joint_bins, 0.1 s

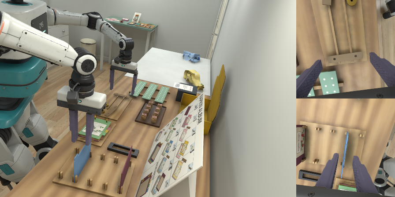R joints -15 122 2 121 -69 64 -43, 354 -384 145, 0 0 -100, -96 29 0, 34. L joints 86 34 -97 89 87 -81 -56, 501 163 52, 0 0 -100, -93 37 0, 114. Torso joints 355. Base. Camera 426 -960 620, 18 86 -47, 98 -12 14

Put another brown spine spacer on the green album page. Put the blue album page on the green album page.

122 128 129 128 124 124 130 68 126 128 127 127 127 130 128 226 128 128 128 128
